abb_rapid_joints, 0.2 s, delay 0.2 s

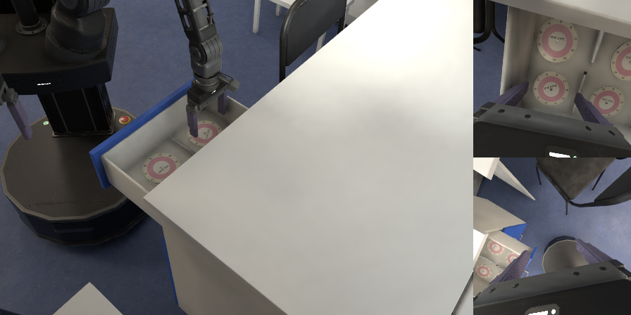R joints -42 38 -8 81 -12 74 40, 484 68 914, 0 0 -100, 0 -100 0, 110. L joints 56 15 -5 127 -23 22 4, 232 503 660, 0 0 -100, 71 -70 0, 110. Torso joints 433. Camera 1100 482 1569, -62 8 -78, 9 100 3
T_ROB_R: MoveAbsJ [-41.9,37.9,-7.6,80.9,-12.1,73.7,40.1], vmax, fine, tool0;
T_ROB_R: g_MoveTo 110.0;
T_ROB_L: MoveAbsJ [55.7,14.5,-5.4,127.0,-22.5,22.2,4.2], vmax, fine, tool0;
T_ROB_L: g_MoveTo 110.0;
Set_torso [433.0];

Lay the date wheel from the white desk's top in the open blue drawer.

T_ROB_R: MoveAbsJ [-41.9,38.0,-7.6,80.8,-12.1,73.7,40.1], vmax, fine, tool0;
T_ROB_L: MoveAbsJ [54.7,-0.4,-3.3,127.4,-17.6,37.1,-0.2], vmax, fine, tool0;
